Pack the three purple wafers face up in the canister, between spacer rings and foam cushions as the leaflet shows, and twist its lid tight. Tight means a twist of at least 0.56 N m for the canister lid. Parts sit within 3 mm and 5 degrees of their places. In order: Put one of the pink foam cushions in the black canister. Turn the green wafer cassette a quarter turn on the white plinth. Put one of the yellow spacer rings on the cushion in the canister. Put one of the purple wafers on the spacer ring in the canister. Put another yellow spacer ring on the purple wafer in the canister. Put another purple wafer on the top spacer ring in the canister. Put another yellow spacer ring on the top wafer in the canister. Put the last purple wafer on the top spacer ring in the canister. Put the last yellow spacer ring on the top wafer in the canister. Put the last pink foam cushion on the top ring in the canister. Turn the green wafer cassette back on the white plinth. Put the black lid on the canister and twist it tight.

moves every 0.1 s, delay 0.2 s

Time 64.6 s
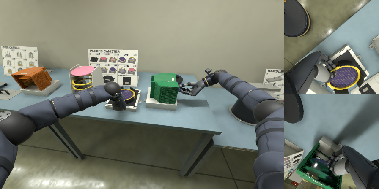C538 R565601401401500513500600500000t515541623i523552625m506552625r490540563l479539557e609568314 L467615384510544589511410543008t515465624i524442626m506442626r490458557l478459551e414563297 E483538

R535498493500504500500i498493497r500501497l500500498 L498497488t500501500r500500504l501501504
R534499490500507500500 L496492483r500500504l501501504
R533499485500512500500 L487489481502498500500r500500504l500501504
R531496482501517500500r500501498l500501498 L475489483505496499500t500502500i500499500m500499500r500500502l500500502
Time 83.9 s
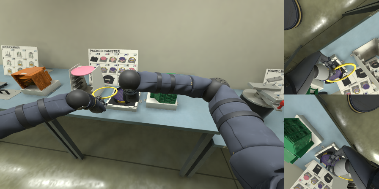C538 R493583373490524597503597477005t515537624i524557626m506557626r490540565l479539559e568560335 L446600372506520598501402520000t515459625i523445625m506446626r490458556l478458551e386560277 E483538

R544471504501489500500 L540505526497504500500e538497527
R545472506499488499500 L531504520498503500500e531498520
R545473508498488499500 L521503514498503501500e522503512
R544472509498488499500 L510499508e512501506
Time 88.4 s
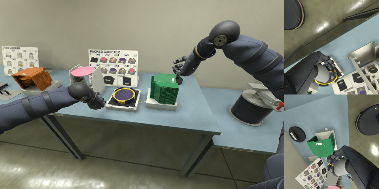C538 R542553379449525582513597478005t515537624i524557626m506557626r490540566l479539559e618553306 L436599377497526597500403526015t515468625i523439626m506439626r490459565l479461560e388558280 E483538

L465483531504494500500
L467484531504494501500
L468485528504494501500
L473487523503496500500
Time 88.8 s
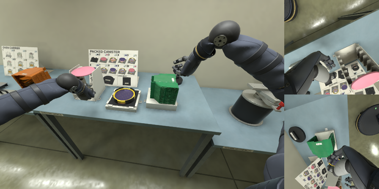C538 R542553379449525582513597478005t515537624i524557626m506557626r490540566l479539559e618553306 L419591388488519597498402519015t515468625i523439626m506439626r490460566l479461560e388557279 E483538

L480491517502497500500
L488495510
L495497504501499501500
hold
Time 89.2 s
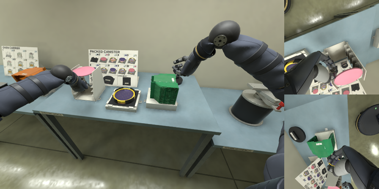C538 R542553379449525582513597478005t515537624i524557626m506557626r490540566l479539559e618553306 L407585398481515597497401514015t515468625i523439626m506439626r490460566l479461560e391556283 E483538

hold
hold
Rt500498500i500503500m500499499
Rt500488502i500515503m499494494
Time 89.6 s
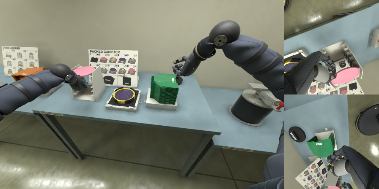C538 R542553379449525582513597478005t515537624i524557626m506557626r490540566l479539559e618553306 L406585399480514597498401513015t515468625i523439626m506439626r490460566l479461560e392556283 E483538

Rt500471503i500532503m499484475
Rt500461500i494540499m500486460
Rt500463496i494533495m501495460
Ri494518495m501500476
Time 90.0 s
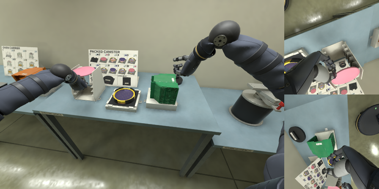C538 R542553379449525582513597478029t515518627i524580629m505545609r490540566l479539559e618553306 L406585399480514597498401513015t515468625i523439626m506439626r490460566l479461560e392556283 E483538

Ri496507497
Rt500496499m500501496
hold
hold
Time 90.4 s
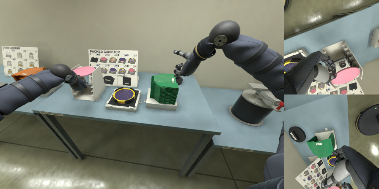C538 R542553379449525582513597478068t515488623i516601625m506542576r490540566l479539559e618553306 L406585399480514597498401513015t515468625i523439626m506439626r490460566l479461560e392556283 E483538

R498500500499499500500
R494500499499498502500
R488500499499497505500
R482501498498495508500
R476500496496494511500e498499502
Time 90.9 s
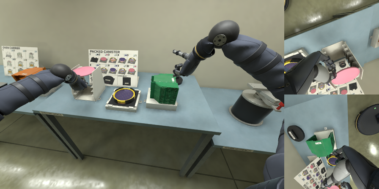C538 R540553379447525581512597478069t515488623i515601625m506544574r490540566l479539559e617553306 L406585399480514597498401513015t515468625i523439626m506439626r490460566l479461560e392556283 E483538

R471499495495493513500e497497503
R467496494495492516500e496498504
R463494493493491520500e496501505
R461490492492492523500e495502506
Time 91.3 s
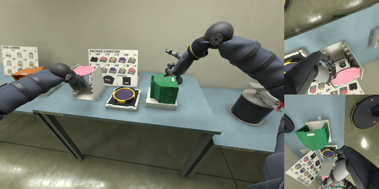C538 R529552377436520574497596472069t515488623i515601625m506544574r490540566l479539559e616552308 L406584399480514597498401513015t515468625i523439626m506439626r490460566l479461560e392555283 E483538

R461486492491493525500e495502506
R462483493489494527500e493502507
R464478497487496530500e493502507
R467473502486499532500e492502508
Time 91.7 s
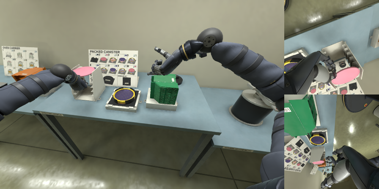C538 R511548374424504565469586459069t515488623i515601625m506544574r490540566l479539559e614553311 L406585399480514597498401513015t515468625i523439626m506439626r490460566l479461560e392556283 E483538

R473471507484502533500e492503508 L500499500
R479472514482505534500e491503508
R486474523480508534500e491503508
R493479532478512533500e489503509
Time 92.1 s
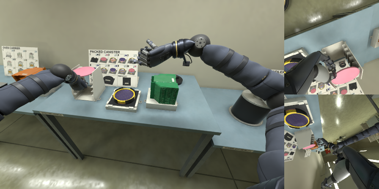C538 R498535375428483567436551443069t515488623i515601625m506544574r490540566l479539559e610554314 L406585399480514597498401513015t515468625i523439626m506439626r490460566l479461560e392556283 E483538

R501486540475515531500e490503509 Le500497499
R509489546471518531500e489502509
R516492550468520531500e488498509
R520502550466522530500e488499509
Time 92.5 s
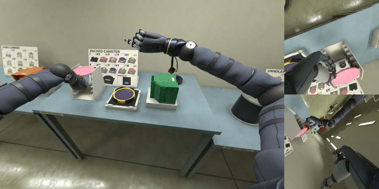C538 R498527391452482586413495450069t515488623i515601625m506544574r490540566l479539559e606554318 L406585399480514597498401513015t515468625i523439626m506439626r490460566l479461560e392556283 E483538

R523506548464522531500
R524507542462521532500
R523509535462520532500
R520513527463519530500
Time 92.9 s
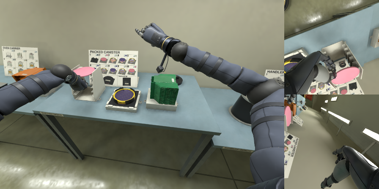C538 R507529413482516597420440496069t515488623i515601625m506544574r490540566l479539559e600554322 L406585399480514597498401513015t515468625i523439626m506439626r490460566l479461560e392555283 E483538

R516520519463518528500e485489507
R512523511464518526500e486489506
R508526503466518522500e485490507
R504535498468517515500e484491507
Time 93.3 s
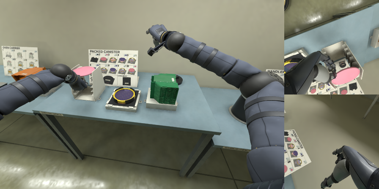C538 R516537423490561579458426552069t515488623i515601625m506544574r490540566l479539559e594548326 L406584399480514597498401513015t515468625i523439626m506439626r490460566l479461560e392554283 E483538

R502544495470516507500e482494507
R501544492472515502500e480495508
R500539488474513500500e481495507
R500533484477512500500e484495506
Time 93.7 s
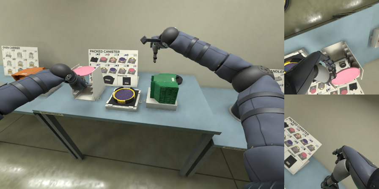C538 R518554421492589545488454588069t515488623i515601625m506544574r490540566l479539559e587545329 L406584399480514597498401513015t515468625i523439626m506439626r490460566l479461560e392555283 E483538

R500527483481511499500e485496505
R500521484484509498500e487496504
R500516486486507498500e489497503
R500512489489506498500
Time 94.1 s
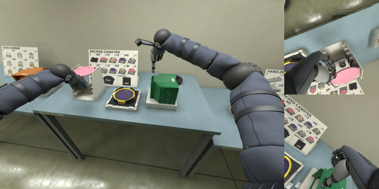C538 R518569413497599516505484599069t515488623i515601625m506544574r490540566l479539559e580544331 L406584399480514597498401513015t515468625i523439626m506439626r490460566l479461560e392555283 E483538

R500509491492504499500
R500505494495502499500
R500501497498501500500
hold
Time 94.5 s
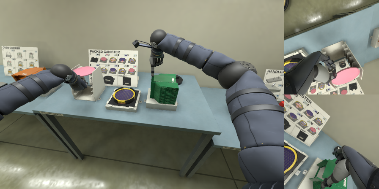C538 R518574408500600501512499599069t515488623i515601625m506544574r490540566l479539559e577543332 L406585399480514597498401513015t515468625i523439626m506439626r490460566l479461560e392555283 E483538

R500500500
hold
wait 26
R500507500 L498501507
R500515500 L496502515
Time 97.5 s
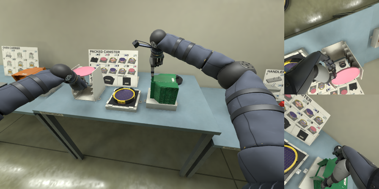C538 R518574407500600500513500599069t515488623i515601625m506544574r490540566l479539559e576543332 L406585399480514597498401513015t515468625i523439626m506439626r490460566l479461560e392555283 E483538

R500523501 L497502519
R501525501 L498502519
R501524500 L497501515
R500521499e502506500 L497500510t500495500i500505500m500505500
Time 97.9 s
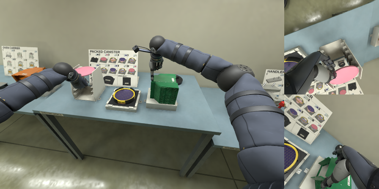C538 R518582407500600500513500599069t515488623i515601625m506544574r490540566l479539559e577546332 L405585405480514597498401513015t515468625i523439626m506439626r490460566l479461560e396556287 E483538

R500517499 Lt500494500i500506500m500506500
R500513500 L500499501t500494500i500507500m500506500
R500507500 Lt500494499i500507499m500506499
Ri500505498 L500500500t500498499i500504499m500501499
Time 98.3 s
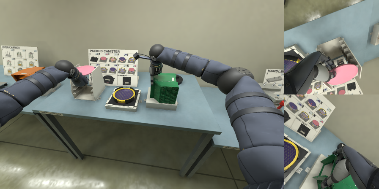C538 R518589407500600500513500599069t515488623i515601625m506544574r490540566l479539559e578549332 L404585409480514597498401513006t515464625i524443626m506443626r490460566l479461560e401556290 E483538

R500500499i500506498 Lt501491497i499504498m500503498r500500499l500500499
Rt500510502i500501500 Lt502485494i498506497m499505497r500500497l501500497
Lt502481493i498508497m499508497
Ri500499500 Lr500500497l501499497
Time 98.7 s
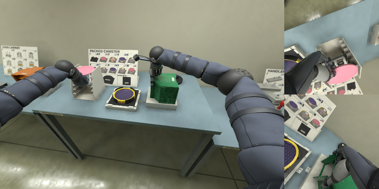C538 R518590407500600500513500599071t515488623i515604624m506544574r490540566l479539559e579550332 L404585409480514597498401513003t515463624i524446626m507445625r490460565l478461559e401556290 E483538

Rt500505500i500501500 Lt502484494m499508496r500500497l501499497
Rt500503501i500496501 Li498509496
Rt500508502i500489503m500500497r500501498l500501498 Lr500500497l500500498
Rt500514502i500483504r500500497l501500497 Lt502483494r500499497l500500498
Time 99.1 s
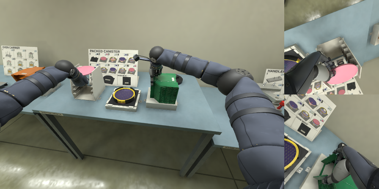C538 R518590407500600500513500599060t515498625i515603624m506544574r490540566l479539559e579550332 L404585409480514597498401513001t515462624i524446626m506446625r490460561l479460555e401556290 E483538

Rt500517501i500484503m500500497l501501497
Rm500500497r500500497l501501497
Rm500500497r500500497 Li498508497m500507497r500499498l500499499
Rt501516501m500500497l500500498 L500497498
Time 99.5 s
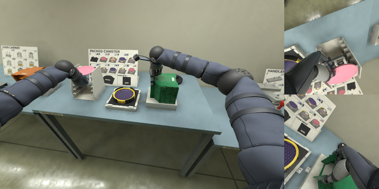C538 R518590407500600500513500599057t515499625i515598626m506544571r490540563l479539556e579550332 L404585409480514597498401513001t515462624i524446625m505446625r490459558l479460553e401556290 E483538

Rm500500497r500501497l500500498 L499492494
R500500499500499500500 L498486488m500507496r499499499l500499499
R500500497500497500500i500487502m500500497r500501497l500501498 L497481480
R500500495500493500500 L502479473
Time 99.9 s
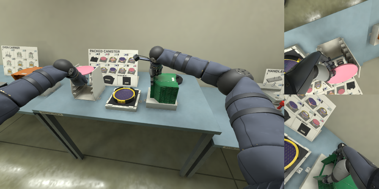C538 R518590407500600500513500599057t515499625i515598626m506544567r490541559l478540554e579550332 L404582407480514597498401513001t515462624i524446625m506446625r490458557l479459552e400555289 E483538

R500499493500490500500m500500497r500501498l500501498 L512481469500502500500
R500499491500487500500 L526486469500505500500
R501499490500484500500 L538493470500507500500e487493487
R502499490500483500500t499517501i501488502m500501499r500501499 L545498472500507500500e492494491
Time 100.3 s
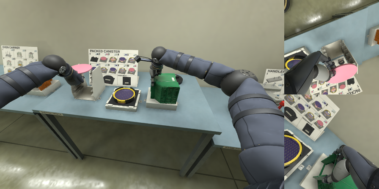C538 R518590405500600500501500600056t516499625i515597626m506544564r490542557l478541552e582550332 L407574396482513597498401513001t515462624i524446625m506445625r490458556l478458551e391551282 E483538

R502499489500483500500 L548501475500507500500
R502499489500483500500 L548506479499508500500
R503499490500483500500 L548514484498508500500
R504499490500484500500 L546522492498507500500
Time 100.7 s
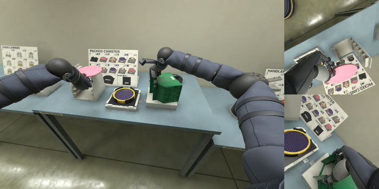C538 R518590401500600500477500597056t515499625i515597626m506545563r490543556l478541551e588551329 L426574384492513599500401513001t515462624i524446625m506445625r490458556l478458551e387549278 E483538

R504500490500483501500 L544528501497507500500
R506500491499483501500e513500493 L542531507496506500500
R506499492500483500500 L540534510496506500500
R506499492500483500500 L539534509496506500500
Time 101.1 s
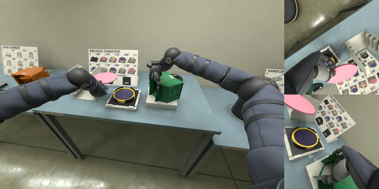C538 R520590396500600500453500588056t515499625i515597626m506545563r490543556l478541551e594553326 L446584382503517598501401517001t515462624i524446625m506445625r490458556l478458551e392552283 E483538

R506501491500484500500 L537534507496506500500
R506499492500484500500 L531528506497505500500
R507498492500483500500 L522521504498504500500
R508499493500483500500 L512511502
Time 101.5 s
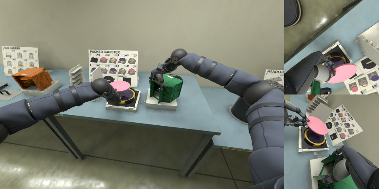C538 R523592393500600501433500574056t515499625i515597626m506545563r490543556l478541551e598555323 L463600386511523597503403523001t515462624i524446625m506445625r490458556l478458551e403560291 E483538

R508500493500483500500 L505505500499501500500
R508500494499483500500
R508499495499483500500
R509500495500483500500 L499499500
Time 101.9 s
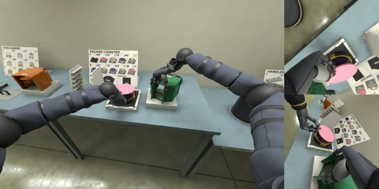C538 R526591390500600501416500555056t515499625i515597626m506545563r490543556l478541551e601557322 L468605387514525596504403524001t515462624i524446625m506445625r490458556l478458551e408563294 E483538

R509500495500483500500
R509500496500484500500
R508500497500486500500
R507500498500489500500
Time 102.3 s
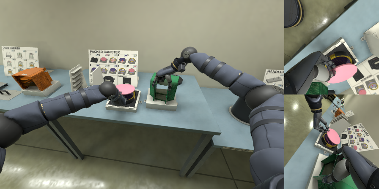C538 R530592388500600500405500532056t515499625i515597626m506545563r490543556l478541551e601559321 L468604387514525596504403525001t515462624i524446625m506445625r490458556l478458551e408563294 E483538

R505499499500491500500
R503499499500494500500t499508501i500494501
Rt499500500i500499500
R500498500t500498500i500501500
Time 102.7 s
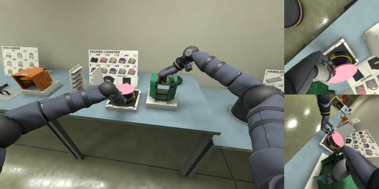C538 R533591387500600500401499517056t515499625i515597626m506545563r490543556l478541551e600559322 L468604387514525596504403525001t515462624i524446625m506445625r490458556l478458551e408563294 E483538

Rt500497500i500503500
R500498500t500497500i500503499
R500498500t500494499i500504499m500499503r500499502l500499501
R500494499t500493498i500506498m500499507r500497503l501497503e501493501
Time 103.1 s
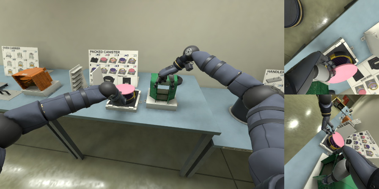C538 R533591387500600500401500516062t515496625i515600625m506545563r490543556l478541551e600559322 L468604387514525596504403524001t515462624i524446625m506445625r490458556l478458551e408563294 E483538

R500486498t500493498i500507498m500498507r500498506l501498505
R500474496t500496499i500504499m500499507r500499504l501499503
R500462494t500499500m500500505r500500503l500500502
R500455493r500500502l500501503
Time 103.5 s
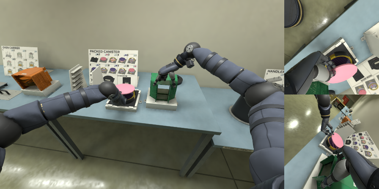C538 R533586387500600500401500516071t515488623i515605624m506543569r490540561l479539555e600556322 L468604387514525596504403525001t515462624i524446625m506445625r490458556l478458551e408562294 E483538

R499452493r500500502
R498452494m500500501r500500502l500501503
R499454494r500500502l500500502e491477503
R499460494r500500502
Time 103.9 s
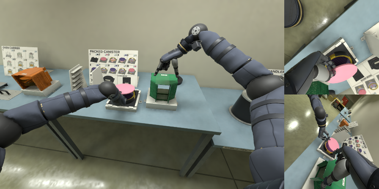C538 R533567384499600501401499516071t515487623i515604624m506543574r490540563l478540558e599550323 L468604387514525596504403524001t515462624i524446625m506445625r490458556l478458551e408562294 E483538

R499470495r500500502
R500483498l501499500
R500493500
hold
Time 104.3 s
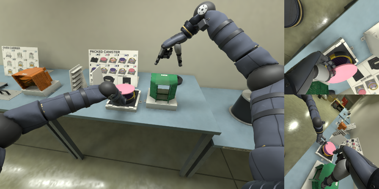C538 R533552382499600500401499516071t515488623i515604624m506543574r490540566l478540560e595542324 L468604387514525596504403524001t515462624i524446625m506445625r490458556l478458551e408562294 E483538

hold
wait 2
L499505500495500500500
L499510500490500501500
L500512500491500501500
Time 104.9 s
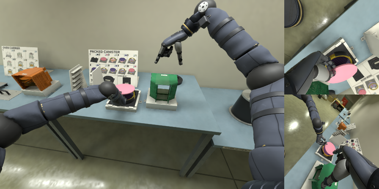C538 R533551382500600500401500516071t515488623i515604624m506543574r490540566l479539559e594542324 L468604387514525596504403524001t515462624i524446625m506445625r490458556l478458551e408562294 E483538

L500513500493500501500
L499513500493500501500i498509496m500507497r500499499
L499510500492500501500t501488496i498507497m500505498
Lt500496499i499502499m500502499r500499500
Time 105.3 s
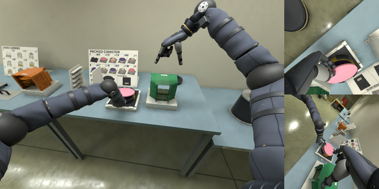C538 R533551382500600500401500516071t515488623i515604624m506543574r490540566l479539559e594542324 L467610387513537592505407536001t515462624i524446625m506445625r490458556l478458551e411563296 E483538

Lt500501500i500499500m499500499r500501500
L500499499499500500500t500503500i500498500m499499499
Lt500504500i500497500m500498499
L500500497m500497500
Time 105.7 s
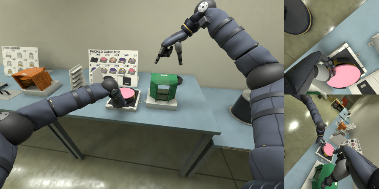C538 R533551382500600500401500516071t515488623i515604624m506543574r490540566l479539559e594542324 L467612387513543589506410543003t514462624i523444626m507444626r490457556l478458551e414563297 E483538

L499501495m500498500
L498501493i500498500r500500503l500501501
L498501492m500499500r500501503l501502505
L499501492r500501507l500501504
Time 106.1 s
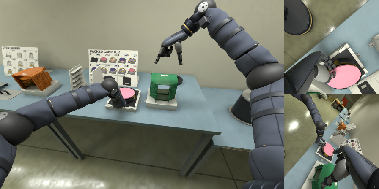C538 R533551382500600500401500516071t515488623i515604624m506543574r490540566l479539559e594542324 L467613386513544589506410544010t514466624i523441626m506441625r490458556l478458551e413563296 E483538

L499501492l500501503
L498497488l500500502e492494497
L497492483r500500502
L491485479501499500500r500500502l501500502
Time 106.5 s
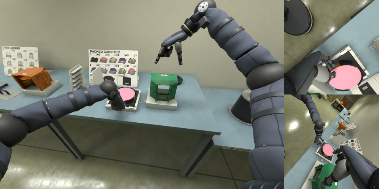C538 R533551382500600500401500516071t515488623i515604624m506543574r490540566l479539559e594542324 L466613382513544589506410543011t514466624i523440626m506440625r490459562l478460555e410563295 E483538

L484479477502498500500r500500502
L475473478503496500500r500500502l500500502
L469469479503495500500l500500502
L467466482503495500500
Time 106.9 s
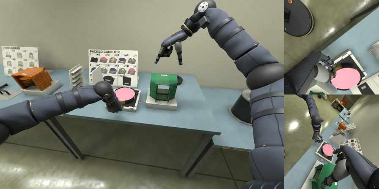C538 R533551382500600500401499516071t515488623i515604624m506543574r490540566l479539559e594542324 L462607374512542590505409542011t514466624i523440626m506440625r490459565l479460557e402559291 E483538

L468464486502495500500
L469463489501495500500
L470461490500495500500
L470460491499495500500
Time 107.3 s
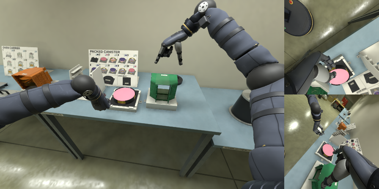C538 R533551382500600500401500516071t515488623i515604624m506543574r490540566l479539559e595542324 L449593366505538592502408538011t514466624i523440626m506440625r490459566l478461559e391553282 E483538

L471459493498495500500e490479485
L471459494498494500500e493478486
L472459493498494500500
L473460493498495500500
